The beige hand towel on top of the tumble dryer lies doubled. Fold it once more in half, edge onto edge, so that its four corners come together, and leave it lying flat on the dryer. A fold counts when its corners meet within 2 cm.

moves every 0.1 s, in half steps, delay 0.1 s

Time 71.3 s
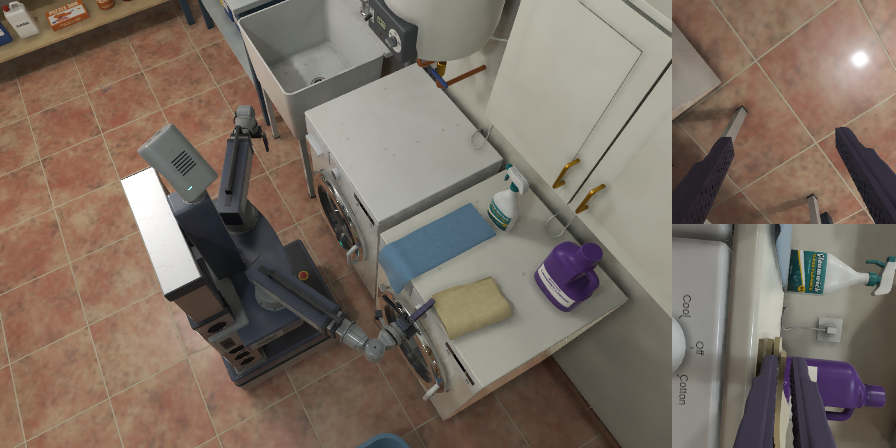C562 R560873380577504564503400502010e492870354 L389933580500600500400500502080e389870555

R494500495500496500500
R493498493500496500500
R491498492500496500500
R488500492500496500500
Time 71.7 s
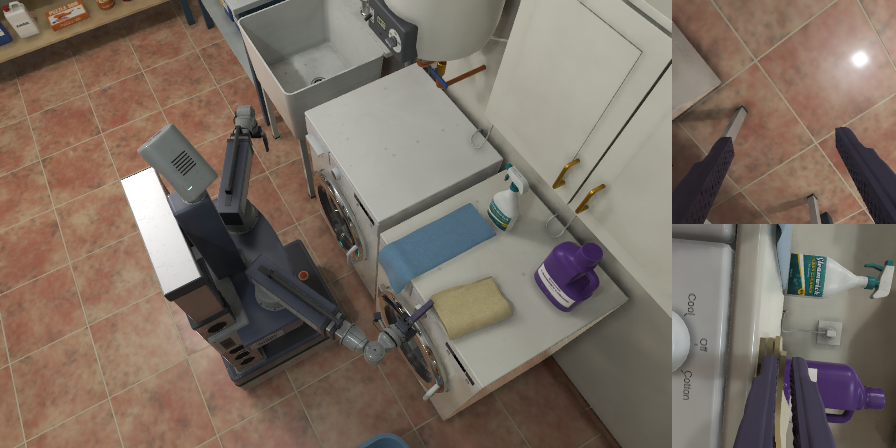C562 R559873378575504566503400502010e492870352 L389933580500600500400500502080e389870555

R488500492500494500500
R488498492500494500500
R493498493
R496498496500498500500
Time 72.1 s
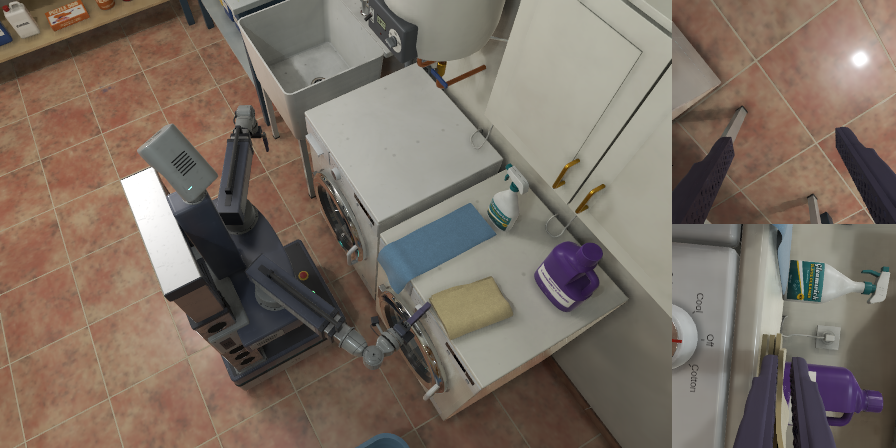C562 R556873377573504568503400503010e491870349 L389933580500600500400500502080e389870555

R497500497500498500500
hold
hold
hold
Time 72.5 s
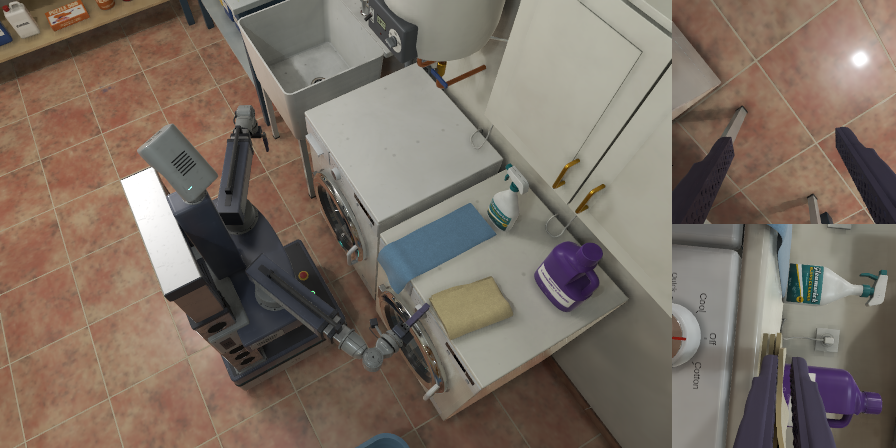C562 R556873376572504569503400503010e491870349 L389933580500600500400500502080e389870555

R506498503
R509498505500502500500
R512500505
R509500505500502500500
R510498504500502500500
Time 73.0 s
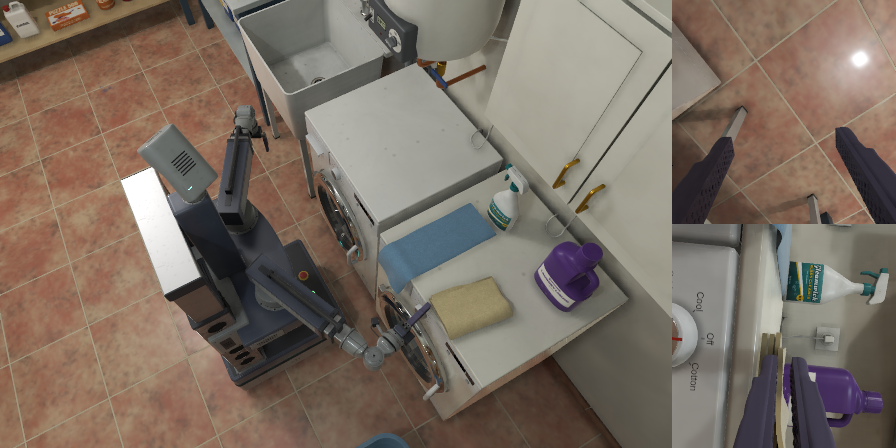C562 R557873377573504569503400503010e492870349 L389933580500600500400500502080e389870555

R510498504500504500500
R510500504
R507500504500502500500
R509498502500502500500
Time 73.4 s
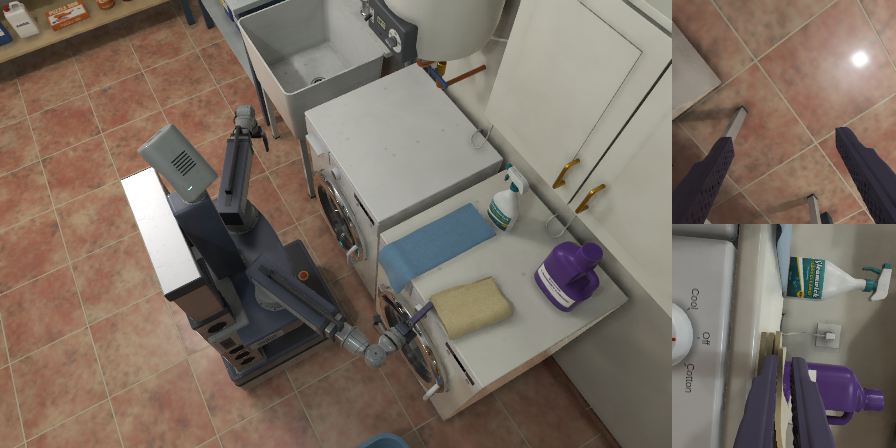C562 R559873378574504567503400503010e493870351 L389933580500600500400500502080e389870555

R507498501
R506500503
R504500504500502500500
hold
